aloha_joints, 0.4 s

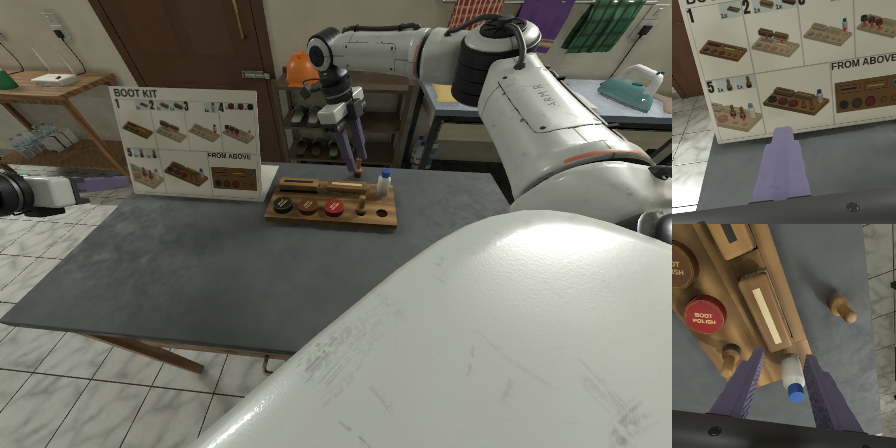R joints 106 45 -113 62 97 -101 -2, 510 -446 925, -23 -20 -95, 29 -95 13, 48. L joints 74 20 -61 50 88 -45 -30, 769 65 954, 59 -60 -54, -71 -70 0, 0. Torso joints 312. Base. Head -40 49. Camera 130 -50 1279, 51 -42 -75, -64 -77 0
[1.287, 0.345, -1.057, 0.879, 1.537, -0.780, -0.519, 0.00, 1.843, 0.792, -1.965, 1.088, 1.692, -1.765, -0.038, 0.38, 0.312, 0.000, 0.000, 0.000, -0.698, 0.849]

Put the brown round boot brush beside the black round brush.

[1.287, 0.344, -1.057, 0.878, 1.538, -0.781, -0.520, 0.00, 1.818, 0.847, -1.918, 0.988, 1.700, -1.660, 0.026, 0.38, 0.312, 0.000, 0.000, 0.000, -0.697, 0.850]
